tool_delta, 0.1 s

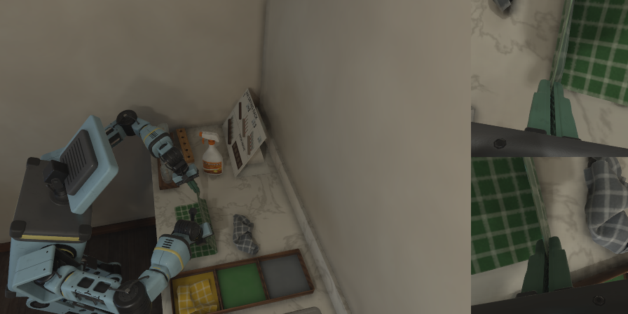R -108 1288 799, 30 86 40, 89 -41 21, 2. L -172 1272 1041, 44 89 -15, -89 41 -20, 2. Base. Camera 1396, 1 71 70, 100 -1 0

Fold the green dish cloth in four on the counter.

R499482500495500498498 L499522501505500501498
